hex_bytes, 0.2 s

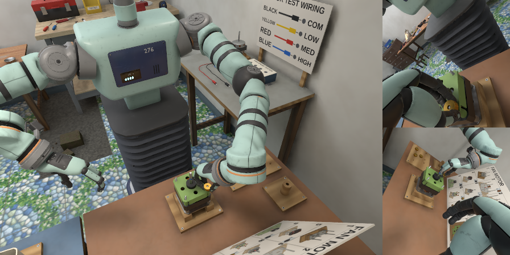R -275 452 323, 0 100 0, 100 0 -8, 65, tips 12 1 104, 20 78 105, 5 79 105. L 19 542 369, -1 100 0, 81 1 -58, 8, tips 14 -29 104, 20 -49 104, 5 -50 104. Base. Camera 664, -3 66 75, 100 5 0

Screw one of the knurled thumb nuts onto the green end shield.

8008008008008008003228008008008008008008008008008037FD7FE7F17F582CFFF800800800800800800800800800800801803
